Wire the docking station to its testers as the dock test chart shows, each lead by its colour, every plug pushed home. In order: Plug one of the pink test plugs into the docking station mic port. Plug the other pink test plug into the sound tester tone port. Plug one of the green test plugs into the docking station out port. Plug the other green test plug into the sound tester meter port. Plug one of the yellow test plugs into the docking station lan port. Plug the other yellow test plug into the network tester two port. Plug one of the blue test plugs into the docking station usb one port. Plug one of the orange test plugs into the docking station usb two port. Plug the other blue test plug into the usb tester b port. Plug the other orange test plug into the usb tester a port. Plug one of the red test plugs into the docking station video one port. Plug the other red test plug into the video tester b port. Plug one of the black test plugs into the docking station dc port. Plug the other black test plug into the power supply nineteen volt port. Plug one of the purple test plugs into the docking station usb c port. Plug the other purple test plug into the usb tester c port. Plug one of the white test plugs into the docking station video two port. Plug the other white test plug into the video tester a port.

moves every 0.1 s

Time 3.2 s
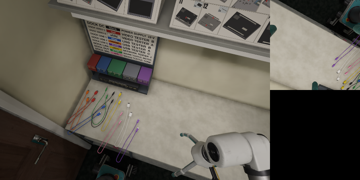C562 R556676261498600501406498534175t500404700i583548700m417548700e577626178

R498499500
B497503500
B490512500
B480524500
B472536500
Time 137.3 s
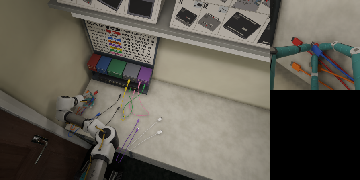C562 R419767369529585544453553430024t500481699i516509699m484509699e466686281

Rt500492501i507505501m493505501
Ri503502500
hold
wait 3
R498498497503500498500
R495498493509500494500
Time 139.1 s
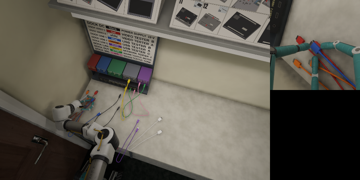C562 R417767367536571560463570439025t500482700i517510699m483510700e465688280

R495507490513492493500t500502499m502499499
R497508494509495495500t500507498i492495498m509495497
R499507497t500501500i499499500m501499500
Rt500502500i497498499m504498499
Rt500497501i502501501m497502501
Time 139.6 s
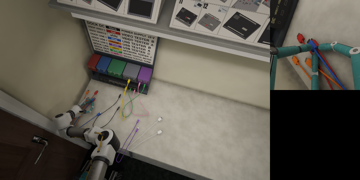C562 R416769366536563569471578445015t500486699i513507699m489507698e466691279

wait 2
R499499500
R498499500t500505500i496498500m503498500
R497500500
Rt500505500i496498500
Rt500505500i496498500m503498500
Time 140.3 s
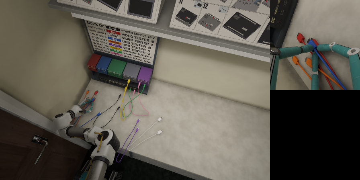C562 R416769366536563569471578444010t500489699i510506699m489506699e465692279

Rt500505500i496498500
Rt500499500i496498500m503498501
Rt500499500i500499500m503498501
Rm504498501
R499498500m505497500
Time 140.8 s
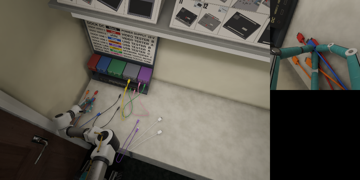C562 R416769366536563569471578444005t500490700i508504700m493504700e465692279

R498496500m506497500
R498493500t500502499i498500499m503498498
R498490500t500506498i492497497m507496496
R499487500
R500484500
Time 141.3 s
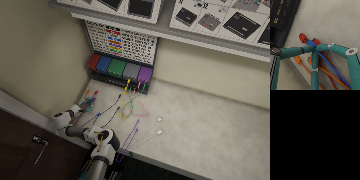C562 R416767366536563569471578444003t500491699i509504699m495503700e466690279

R502481500501500499500i494497498
R506478500502499499500
R514475500502498499500
R525472500502497499500
R538476499502496499500
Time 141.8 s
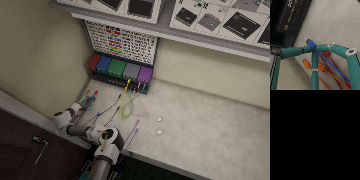C562 R420757366535561571472579445003t500492699i508504699m495503700e473685279

R549485497503495499500e552482488
R557494497503494498500
R560501501503494498500
R555505512503494498500
R544507529503494499500
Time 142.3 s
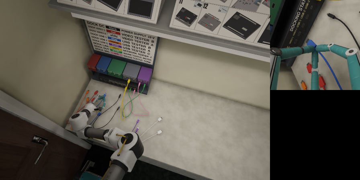C562 R444754367530557576479582447003t500492699i508504699m495503700e495679272

R532508540503494499500
R520507542503495499500
R513506536e493500504
R507506528502498499500m507496497
R504506521
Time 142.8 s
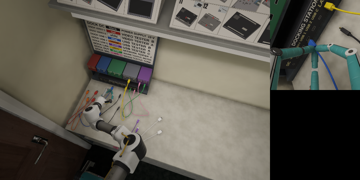C562 R454757383526554580483584449001t500493699i507503699m495502700e496679272

R503507515
R501504510
R500501505
hold
hold
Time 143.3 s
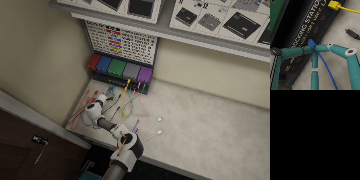C562 R455760388526553580484585449001t500493699i507503699m495502700e493680273

hold
R500500500501498504500
R501502501502496507500
R503504501503495510500
R502504501503495509500
R501503502503497507500
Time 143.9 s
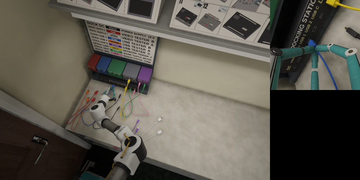C562 R455761389518553583479584450000t500493699i507503699m495502700e498682269

R499501504
R498501504501499501500
R498501504
R499500503
hold
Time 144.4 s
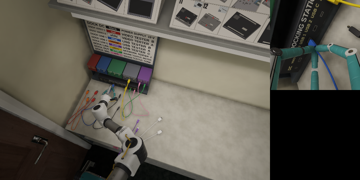C562 R455762391514552584476584452000t500493699i507503699m495502700e498684269

R500499502
R500499503
hold
hold
hold
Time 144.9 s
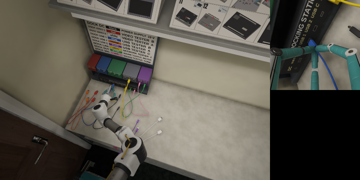C562 R455762392513552584476584451000t500493699i507504699m495502700e497684269

R501497503499500500500t500503499i494497498m508496497
R502497504499500501500
R503496505499499504500
R504497505500500505500
R504496505500500499500
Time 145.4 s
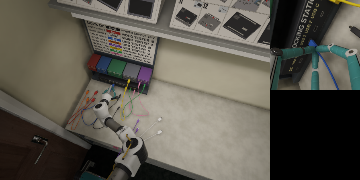C562 R456762392511554583473582450000t500494698i506505699m495504700e498683269

R502496506499500493500
R502495507499500494500
R504495508500501499500
R505496508501501502500
R505497507
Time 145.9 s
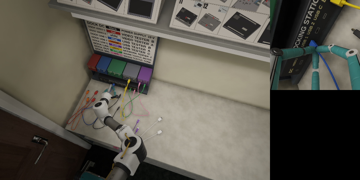C562 R456762393512555583476583449001t500495698i506506699m495505700e497682270

R505497507
R505497508
R506497509
R506497511
hold
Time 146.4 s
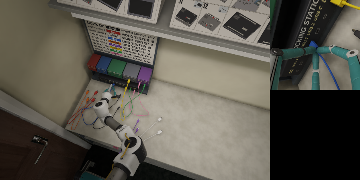C562 R456762394512555583476582449002t500496698i505508698m493506700e497682270

hold
hold
R503498506t500499500i497493499m508493497
R500500502t500493501i504496500m500497498
R498500499t500486502i510500501m492502499
R496500495t500486501i513502501m489504499e501500499
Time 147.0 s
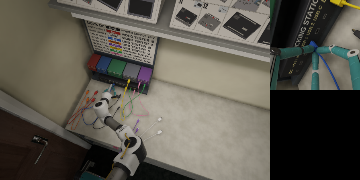C562 R456762394512555583476583449008t500488699i506508697m492505699e497682270

R496496492i514503502m489505500
R495492490t500497500i507503501m495503500
R494486490i501501500
R493484490i499500500
R494487493
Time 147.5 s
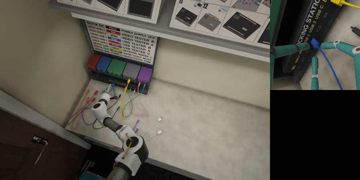C562 R455758391513554583476583450029t500480699i519511699m482510699e499680269

hold
hold
hold
R493493487498501500500t500502500i498499500m502499500
R486488473495503500500t500504500i496498500m504498500
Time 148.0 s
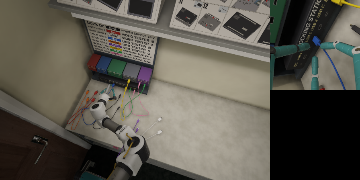C562 R453756388513555582475582449026t500481699i517510699m483510699e500679269

R479484458492505500500t500504499i495497499m505497499
R475486449490506500500t500514495i482490493m518490493e504482503
R472490445489507500500t500502499i497498499m503498499e501485504
R470494443488507500500t500508498i490494497m510494497e496490506
R469499443488507500500t500493503i509505504m491505504e491496507
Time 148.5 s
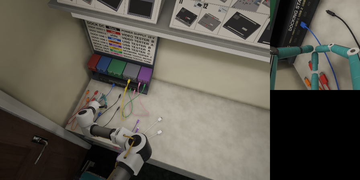C562 R442753365519567572470574440001t500491697i505502696m495503696e501672270

R468501443488507500500
R467503444488507500500m492505503
R466504444488507500500t500498501
R468502446488507500500
R471501449489507500500
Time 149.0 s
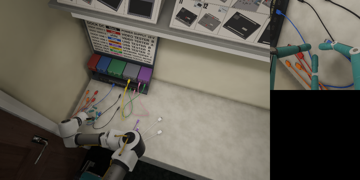C562 R429755340525578557462562431020t500484700i514508699m486508699e495674274

R476500455491506500500
R481500463493504500500
R488499477495503500500
hold
hold
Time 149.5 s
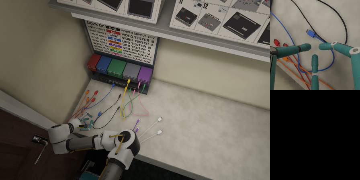C562 R423755327528583549459556428020t500484700i514508699m486508699e490677276

hold
hold
R498499499
R498500499
hold
R498500499
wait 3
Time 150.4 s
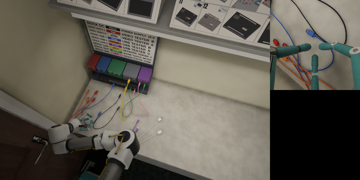C562 R423755327528583549458556428020t500484700i514508699m486508699e489678276

R505504509500499500500t500497500i502502500m498502500e506495499
R512509519500498500500
R521516530500497500500t500498500m498501500
R525520535500496500500
R525520537501496500500
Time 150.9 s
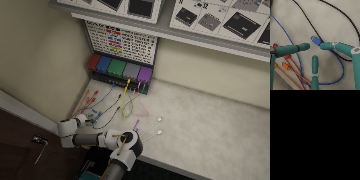C562 R430761338526583549461556427025t500481700i516510699m484509700e493676274

R523519535501496500500
R516520526
R509521517500498500500
R500516504
R494508495
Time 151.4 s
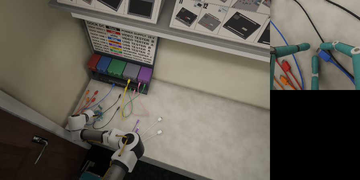C562 R436770347525583550464556426025t500481700i517508699m484509699e494679273

R492501490
R493501489
hold
R497500496i500504501
Rm500503501
R498500498i500505501
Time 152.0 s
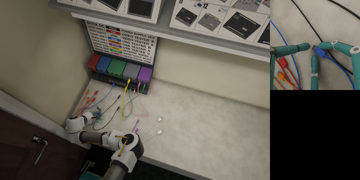C562 R434770344524583551464556426024t500481700i516507699m484508700e494680273

hold
Ri500506501
R499500498500499500500m499504500
R499501497500496500500i500507500
R499501496500493500500
R499501496500493500500
R499501497i500507501m499504501
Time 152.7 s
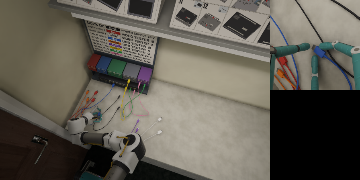C562 R434770343521582553468557424024t500481700i516508699m484509699e496679272

hold
Ri501507502m499504501
hold
Rt500503500i499503501m501501501
R499502498499499500500t500505500i496499501m504499501
R500502497499498500500t500505500i496499500m504498500
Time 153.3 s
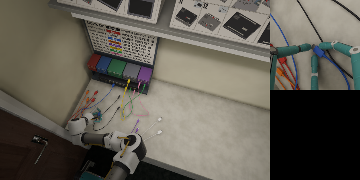C562 R434770343520583553470556423019t500485700i515506700m485507700e496679271

Rt500505500i494499500m505498500
R500501499t500503499i494500499m505499499
Rt500506498i491498497m509497497
Rt500505498i491498497m509497497
hold
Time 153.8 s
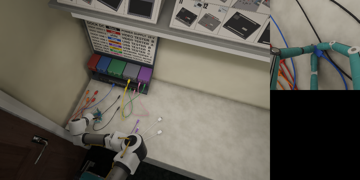C562 R434771342520583552471556422009t500493698i513504699m488504699e497679271

hold
R499496500i491499498
R500493500
R503491497501504500500
R507490492500509500500
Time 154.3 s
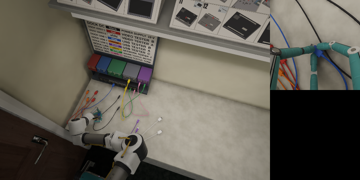C562 R435769342521583552469556423009t500493697i513504699m488504699e498678271

R511491486500515500500
R514491482500518500500
R516496480500519499500e501505498
R517500480500519499500e501506497
R515505483500517499500
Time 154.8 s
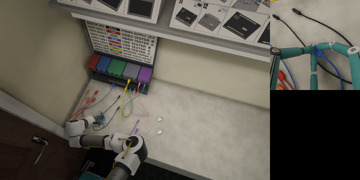C562 R442767335532583546452556433009t500493697i513504699m488504699e498680270

R511507486500514500500
R506509491
R503508495500504500500
R500506497
hold
